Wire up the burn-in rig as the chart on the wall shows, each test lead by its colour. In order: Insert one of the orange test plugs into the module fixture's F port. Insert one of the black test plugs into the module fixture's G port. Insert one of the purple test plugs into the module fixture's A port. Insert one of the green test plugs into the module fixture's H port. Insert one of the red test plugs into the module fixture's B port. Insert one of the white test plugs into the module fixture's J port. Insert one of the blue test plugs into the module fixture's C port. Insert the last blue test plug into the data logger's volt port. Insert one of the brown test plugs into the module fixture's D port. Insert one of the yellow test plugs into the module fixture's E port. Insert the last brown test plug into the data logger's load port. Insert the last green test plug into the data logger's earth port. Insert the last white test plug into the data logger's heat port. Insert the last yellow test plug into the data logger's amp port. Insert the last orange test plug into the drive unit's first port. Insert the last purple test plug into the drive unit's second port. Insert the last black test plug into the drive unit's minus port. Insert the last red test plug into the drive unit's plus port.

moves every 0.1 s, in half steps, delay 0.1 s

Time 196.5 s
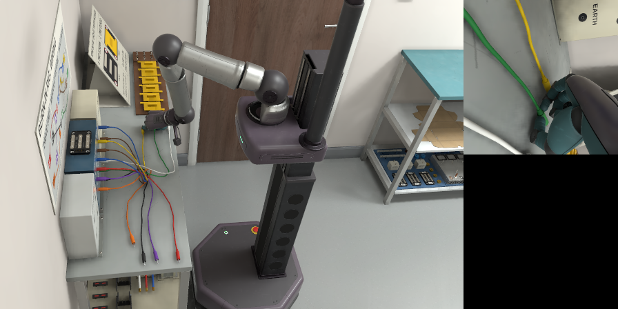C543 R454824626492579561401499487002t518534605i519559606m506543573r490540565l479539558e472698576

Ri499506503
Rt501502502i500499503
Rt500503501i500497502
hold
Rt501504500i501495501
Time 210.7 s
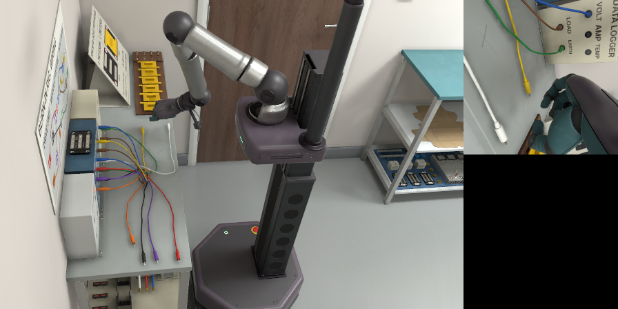C543 R462809625474578556409499459011t518529607i518565608m506543574r490540566l479539560e479684588

R537552517498538499500
R524542511498526499500
hold
hold
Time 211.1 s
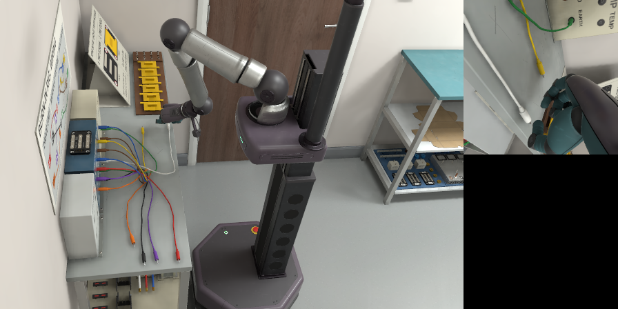C543 R469815628486579560402499479011t518529607i518565608m506543574r490540566l479539560e477692589

hold
hold
R501500498
R501502498t500502500i500499500
R498516499t500504498i500495498m500500499r500500499l500500499
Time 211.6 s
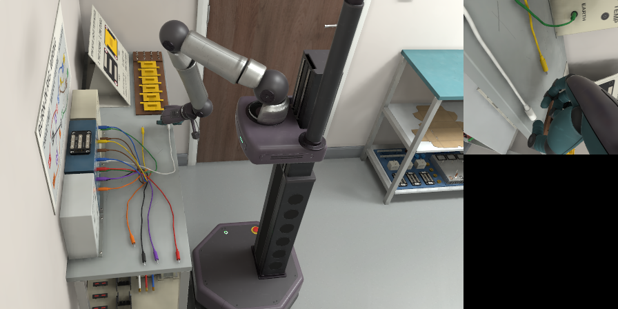C543 R470817629489579560401500483011t518529607i518565608m506543574r490540566l479539560e476693589

R493530500500498500500t500502500i500497500m500501500r501500500l500500501
R493538500t500505498i501495498m500500499r500500499l500500499
R496536499t500499500i500500501m500500501r500500501l500500501
R500526500t500503498i500496498m500500499r500500499l500500499
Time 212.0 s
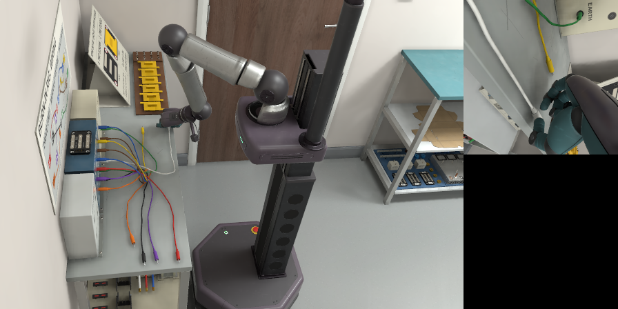C543 R469822629489579560402500482004t518533606i518561607m507543573r490540566l479539559e475696589

Rt500498501i500502501m500500501r500500501l500500501
Ri500502501
Rt500497502
Ri499503502
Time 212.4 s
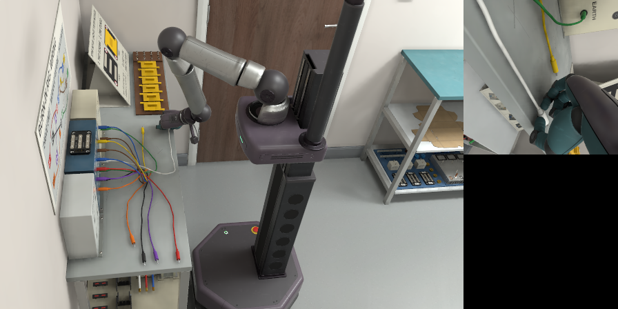C543 R468824629489579560402499482004t518534605i518561606m507543574r490540566l478539560e475699589

Ri499503503r500500499
Rt500502502i500498502
Ri500497502
Rt500503501i500497501
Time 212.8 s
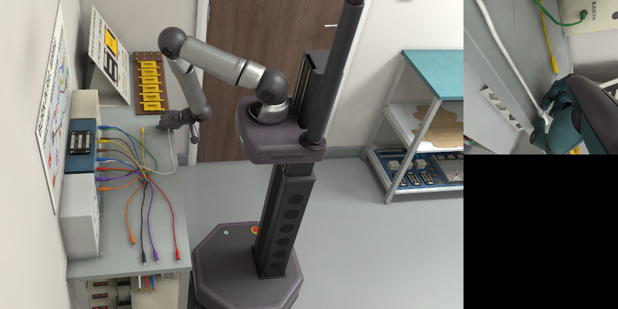C543 R469824629489579560402499482004t517533605i518561607m507543574r490540566l478539560e475699589

Rt501503500i501496501
Rt501498500i500496501
R504506501t501500499i500499500l501500499
Rt502504497i501496498m500500498r500501498l501500497
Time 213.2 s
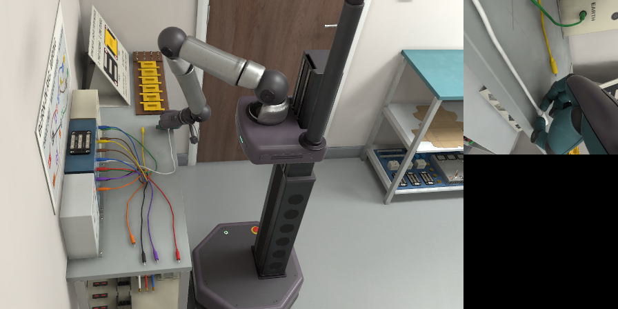C543 R468823628488579560402499482002t517535606i518559607m507543574r490540566l478539560e475699589

Rt502509496i502493497m500500497r500500497
Ri501493497m500500497r500500497l501500497
Ri501492497m500500497r500500497l501500497
Rm500500497r500500497
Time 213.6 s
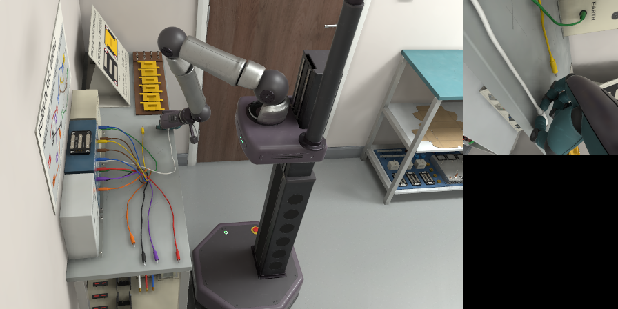C543 R468824629488579560402499482000t517536605i518559607m507543571r490540563l479539557e475699589

Rm500500497r500500497l500500498
Rm500500497r500500497l500500498
hold
Rm500500497r500501498l500501498
R506502499501498498500
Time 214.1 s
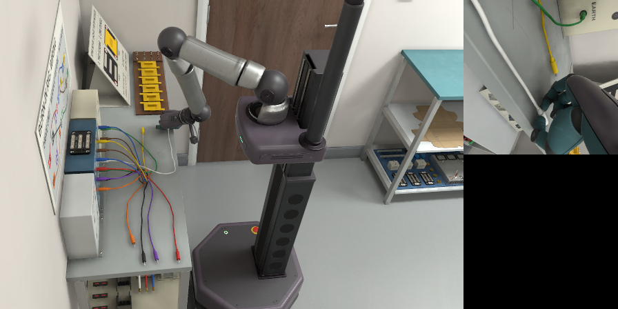C543 R468824629488579560402499482000t517536605i518559607m507543567r490540559l479539554e475699589

R501490498504490498500
R496474495506480494500m500501498r499501499l500501499
R483458489510470492500
R470450483513460492500t500506497i501494497r500501499l500501499
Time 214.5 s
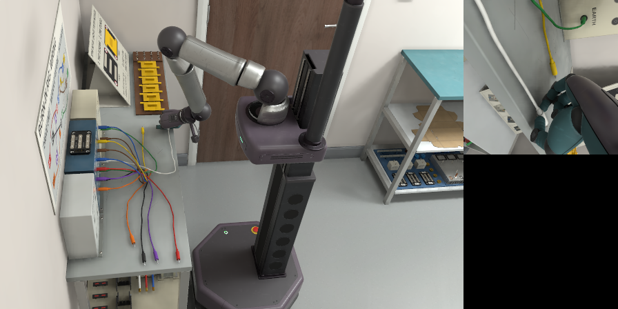C543 R468823628487579561402501478001t518535606i518558607m507544564r490541557l479541552e475698589

R463450480514456490500t500503498i501496498m500501499r500501499
R457454479514452490500r500502499
R455458478514452490500
R453462476515452488500t500504498m500500501
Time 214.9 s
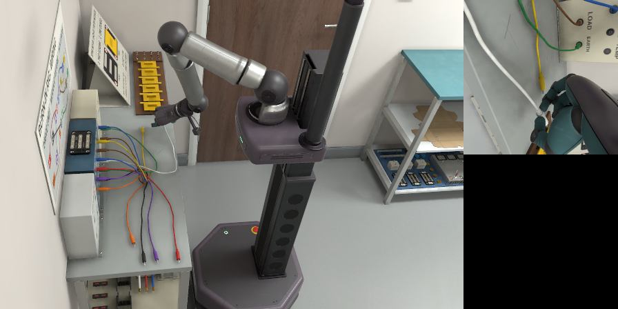C543 R461814625476575562411509455002t517535606i519558607m507545563r490543556l478542551e475691583

R452464475515452488500t500504499
R449464476514452490500
R449466476514452490500
R449468476514452490500t501505498i501495498
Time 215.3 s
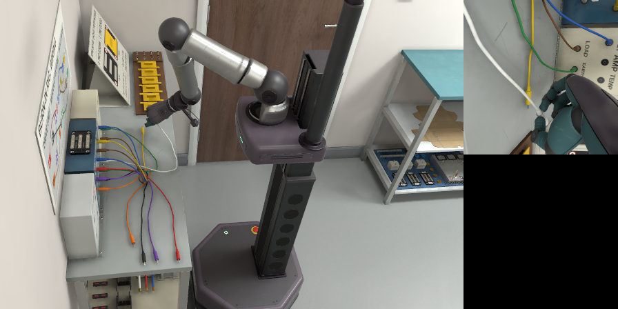C543 R453808621464572560427518434002t517535606i519558607m507545564r490543556l478542551e477685578

R449468476515452488500t501506497i501494497m500500499
R449468476515452488500t501507497
R448468478515450488500t501506497
R449468479514452490500t501507497
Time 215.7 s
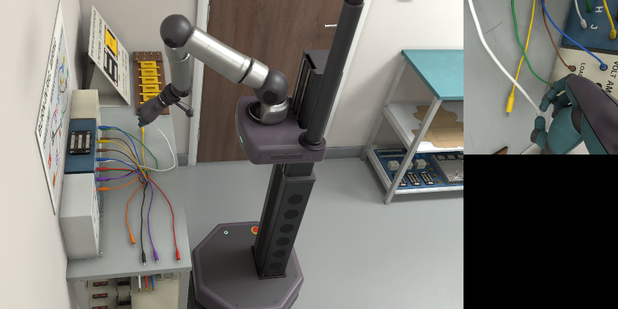C543 R444804617453570555448528420002t517535606i519558607m507545563r490543556l478542551e479680573

R449468479514452490500t501508496i501492496
R449468479514452490500t501509495
R451468480515452488500t500507496i501493496
R453468484515452488500t501508496i502492495
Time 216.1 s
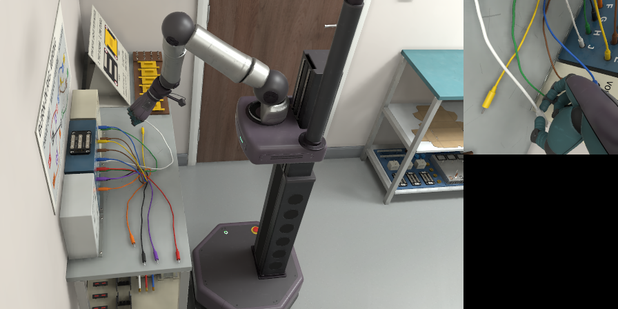C543 R435799613444569546472537411002t517535606i518558608m507545563r490543556l478542551e480676571

R457468486515452488500i502493496
R457468489514452490500t501506497i501494496
R447470489512454489500t500505498i500495497
R437474487511456490500t500503499i500496498
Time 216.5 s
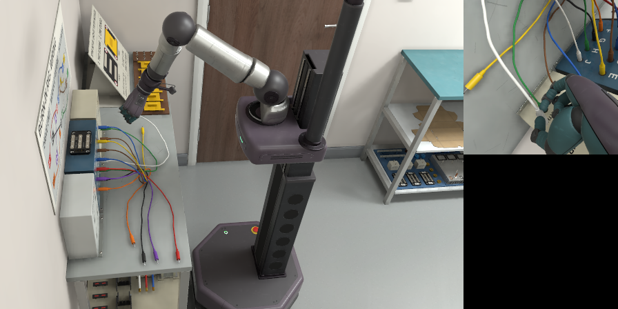C543 R428794611437569536498545411002t517535606i519558607m507545563r490543556l478542551e481674568

R434482488510466492500
R438488488508476496500m500500501
R457494493
hold
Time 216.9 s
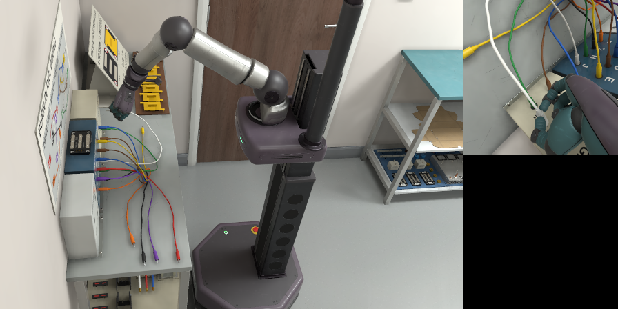C543 R417791608434570528516549415002t517535606i518558608m507545563r490543556l478542551e480677565

hold
hold
R501498498500500500500
hold
hold
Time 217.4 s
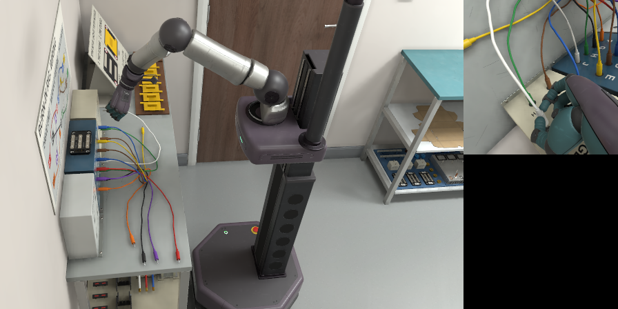C543 R415791608434570527517550415002t517535606i518558607m507545564r490543556l478542551e479678565

R496496499501502498500
R490496501501504498500
R487496501501506498500
R488498500
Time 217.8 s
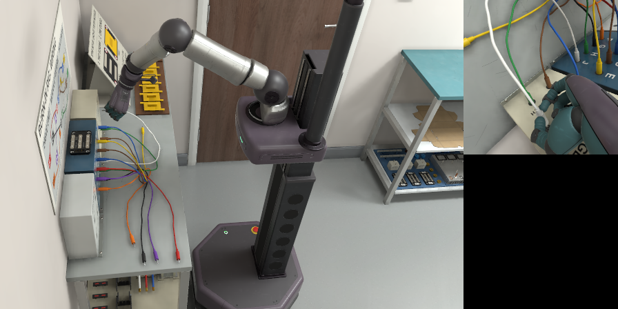C543 R414791608435570528517550415002t517535606i518558607m507545564r490543556l478542551e479679565

R489498498
R491498499500500500500
R493498500
R494500498
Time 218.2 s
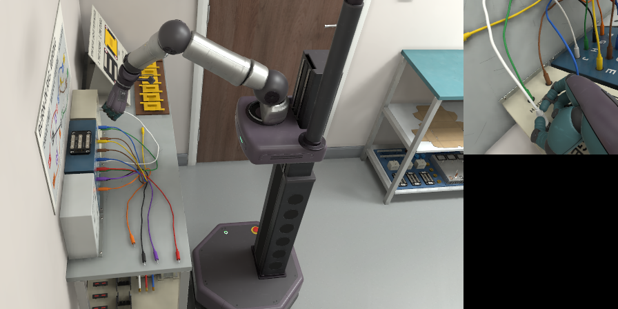C543 R412791608436571530516550415002t517535606i518558607m507545564r490543556l478542551e478679564

hold
hold
R500498500
hold
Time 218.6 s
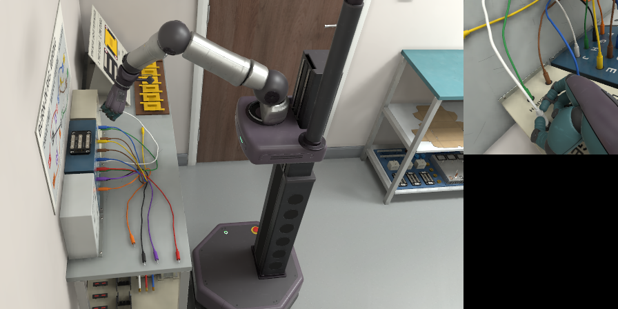C543 R411791608436571529516550415002t517535606i518558607m507545564r490543556l478542551e478680564

hold
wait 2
R502498501
hold
hold
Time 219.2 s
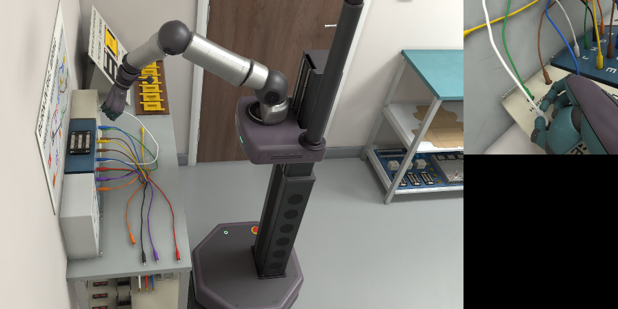C543 R411791608436571529516550415002t517535606i518558607m507545564r490543556l478542551e478680564

R499498502t500506497i501494496r500499501l500500501
Rt501509496i502492495
R496498499i502491495
R494498498t501510495i502490495r500501499l500500499
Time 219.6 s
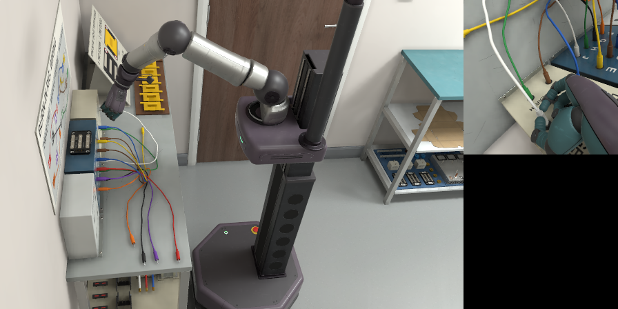C543 R411791608436571529516550415002t517535606i519558607m507545564r490542557l478542552e478680564

R492498497t501512494i502488493m500500499
R491498496t501514492i502486492
R491500496t502516491i502485490
R491500496t502518489i501484489
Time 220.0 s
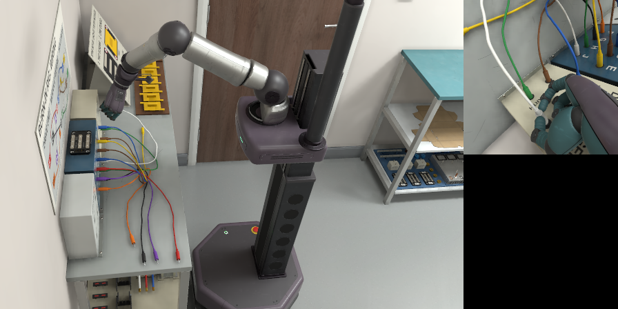C543 R410791608436571529516550415001t517535606i520557607m507545563r490543556l478542551e478680564

R492498497t503520487i503482487
hold
R495498497
hold
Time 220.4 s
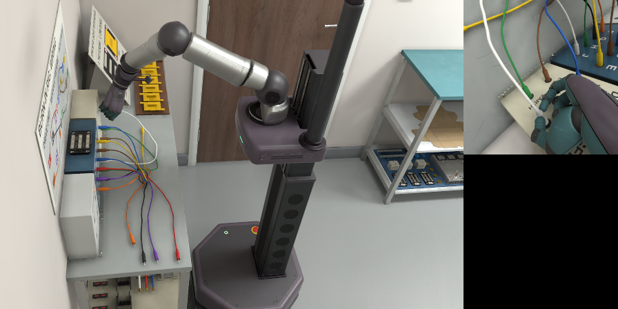C543 R410791608436571529516550415001t517535606i519557607m507545563r490543556l478542551e478681564

hold
R498498499t502518490i503484490
R502498501t501508496i501493496
Rt500499500i500501500
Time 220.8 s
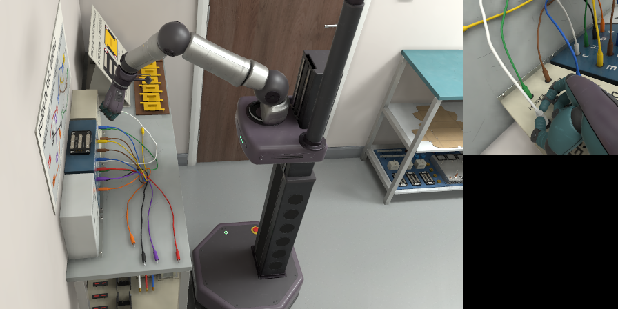C543 R410791608436571529516550415001t517535607i519557607m507545563r490543556l478542551e478681564

R504498501499498502500t500497500i500503500
R509500501497492512500
R517500504494486527500
R521502504492480538500i500502500m500499504r500499502l500499501e506490549
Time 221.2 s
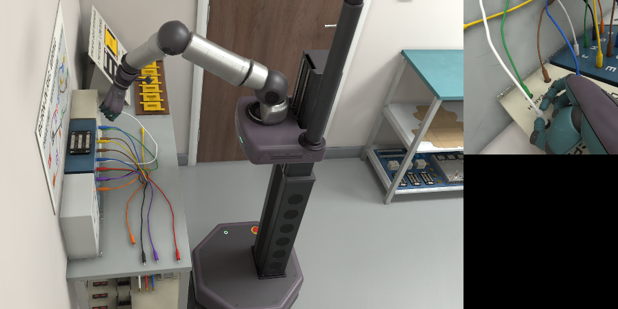C543 R410791607433569527517550415005t517533607i519560607m507545563r490543556l478542551e478680565

R523502505492476545500m500498507r500500504l501498506
R524502504492474545500m500498508r500499504l500499504
R523502505493476543500i499500501m500500506r500497504l501499503
R517500504495482533500m500501504r500497504l500500502
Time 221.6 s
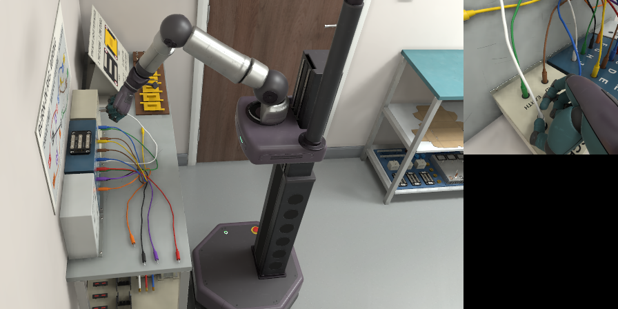C543 R412791608416553515516550415005t517532607i519562607m507543570r490542560l478540555e479679573

Rt501500500r500499505
Rm499500502l500500502
Rr500500502
Rm500500501l501500502
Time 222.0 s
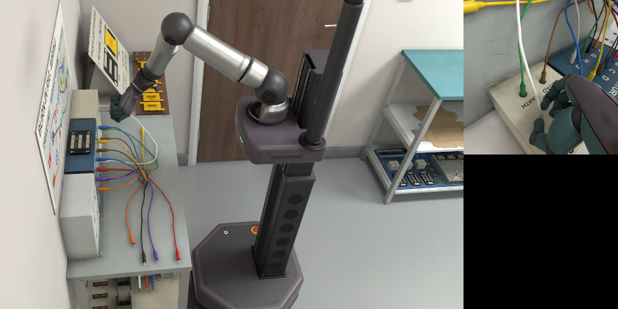C543 R414791608410543509516550415006t518532607i518562608m506543574r490540565l478539557e479681579

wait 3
R503500499
hold
hold
Rt500505500i501495500
R503498499
hold
R501496498
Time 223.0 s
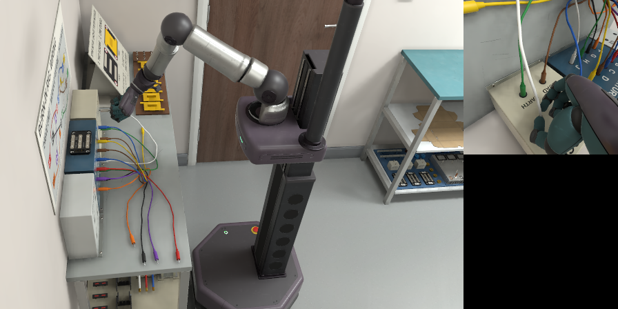C543 R414791608410543509516550415000t518536607i519558609m506544574r490540566l479540559e479681579

R497496498t500499499i500497499
R491498496t500503496i501493496m500500498r500501498l500500499
R486498496t500500499i500497499m499500500r500501500l500499500
R483498496t500501501i500502501m500500501r500500501l500499501
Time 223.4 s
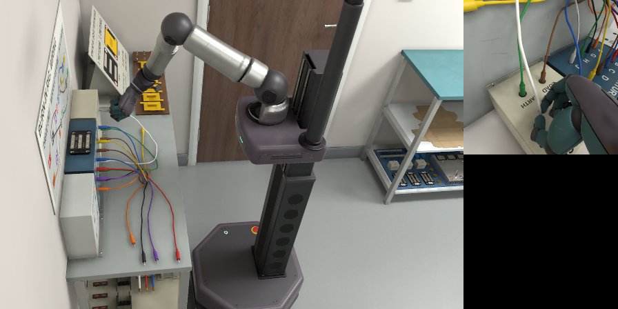C543 R413790608410543509516550415000t518537606i519555607m507544574r490540565l479540559e479681579

R480496494m500500501
R482498495i500502500
R478496493t499501502i499502501
R474496492t499499502i499500501
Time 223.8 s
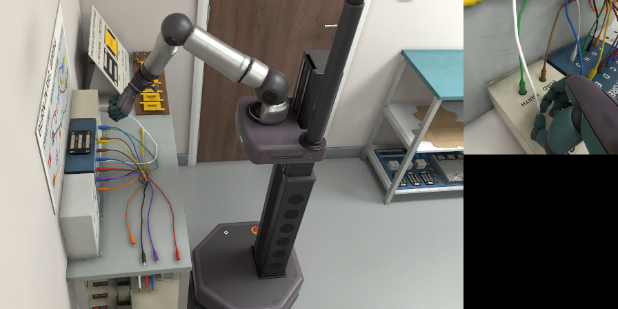C543 R412790607410544509516550415000t518538605i519557607m506544574r490540566l479539560e478681579

Rt499502500i500496499m500500499r500500499l500501499
Rt500505498i501492497m500500497r500500497l501500497
Rt501510495i502489495m500500497l501500497
Rt501511495i502489495m500500497r500500497l501500497
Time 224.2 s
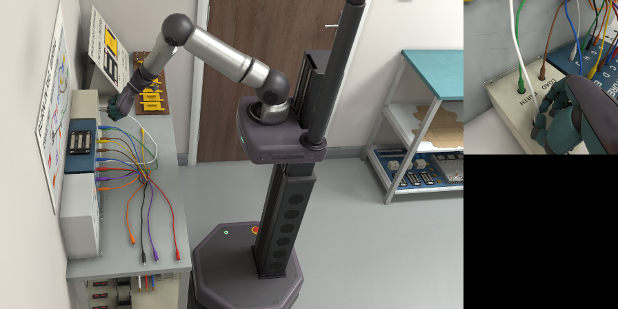C543 R411790607411544509516550415000t518538604i519556606m506544573r490540565l479539558e478681578

Ri502488495m500500497r500500497l501500497
Rm500500497
Rt501509496i501491496l500500499
R489502498t499503499i499496499m500500501r500500501l500500501
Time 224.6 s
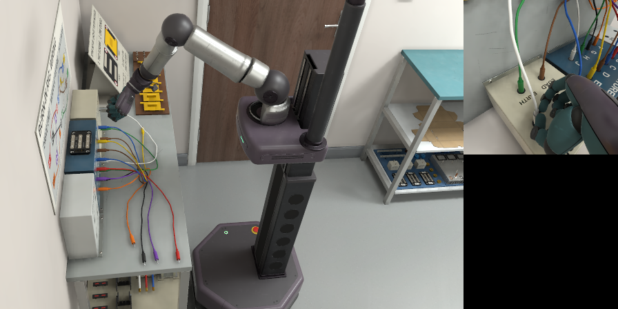C543 R411790607411544509516550415000t519538604i521556606m506544569r491540561l480539555e478681578

R497504501t499499500i499501500m500500502
R499504502t500497500i500503500
Ri500503501
R508504503
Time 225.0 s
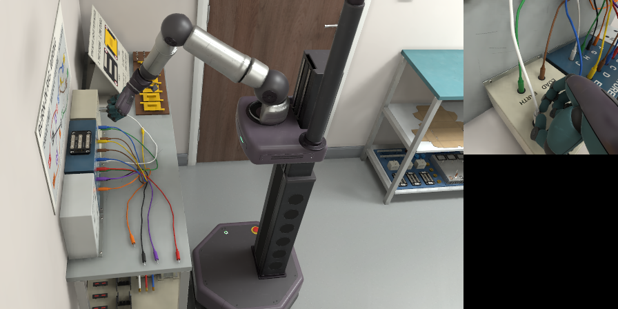C543 R411790607410543509516550415000t518537603i520556605m506544570r491540562l479539556e478681578

R514504504
R521506504t500499503
R523504505
Rt500499501i499501500m500500501r500500501l500500501
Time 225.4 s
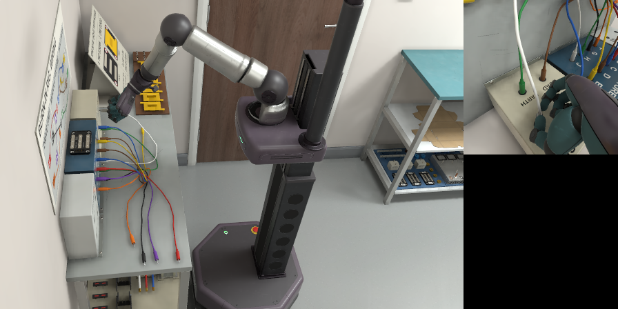C543 R412791607410543509516550415001t518535604i520559606m506544570r491540562l479539556e478681579

R512500503
Ri499502501m500500502r500500502l500500502
Rt499499501m500500502
Rt499498501m500500502r499500502l500500502
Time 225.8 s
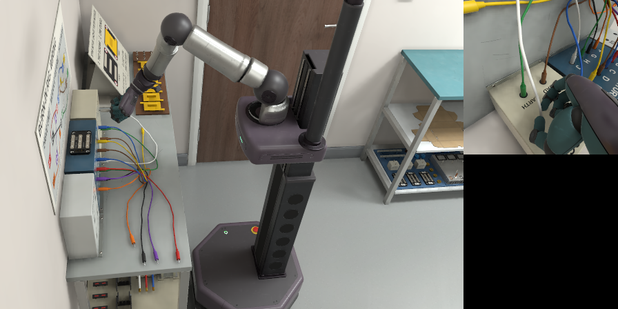C543 R414791608410543509515550415003t518534605i519560606m506544571r491540563l479539557e479681579

Ri499501501m500500502
Rt500504501i500496501r500501502l500500502
Rt500504501l500500501
R501496498r500500501
Rt500500499i500498499
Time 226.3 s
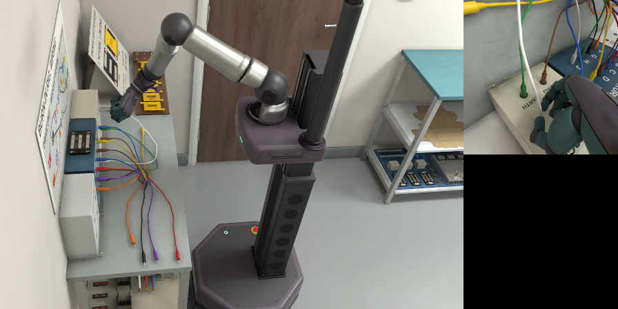C543 R414791608410543509516550415000t518536606i518558608m506543574r490540566l479539560e479681579

Rt500505496i501493496m500500498r500500498l500501498
R497498498t500499499i500498499m499500500r500500499l501500500
R489498498t501505498i501494498m500500498r500500498l500500499
R485496497t501507497i501492496m500500497r500500497l501500497
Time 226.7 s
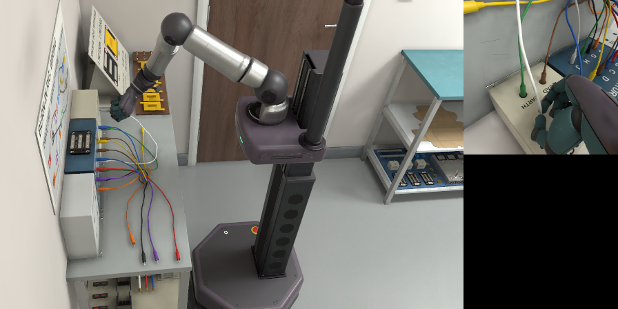C543 R414791608410543509516550415000t518537605i519555607m506543573r490540565l479539559e479681579

R483496496l501500497
R480496494t500506497i501493497m500500497r500500497l501501497
R476496494t500506498i501494498m500500497r500500497l500500498
R476494494t500505498m500500497l500500498
